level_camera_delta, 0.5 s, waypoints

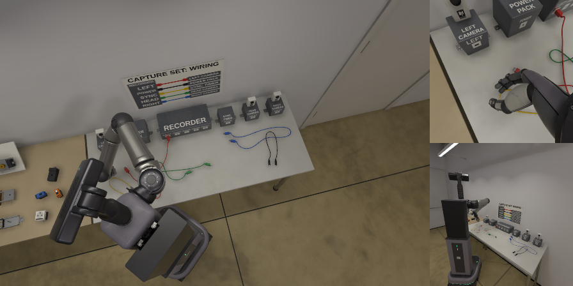R -568 1425 398, -67 75 -4, 60 57 56, 22, tips 13 22 104, 20 57 105, 5 57 105, -8 34 55. Base. Camera 1514, 1 93 38, 100 -1 0

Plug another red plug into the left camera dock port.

R605483532522487428499t500500500i501500500m500500500r500500500 B500500500
